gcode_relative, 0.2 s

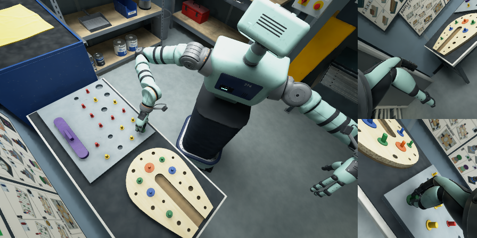R 393 -360 40, 0 0 -100, 98 -19 0, 4, tips 12 31 105, 18 49 106, 4 46 105. L 459 306 322, 0 0 -100, -91 42 0, 81, tips 13 10 103, 18 -89 104, 3 -90 105. Base. Camera 743 -134 794, -54 -8 -84, -34 93 13

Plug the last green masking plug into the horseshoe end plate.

T1 G91 G1 X0.5 Y0.2 Z5.4 A0.0 B0.0 C0.0 S0.0
T1 M100 (thumb) 0.0 0.0 -1.0
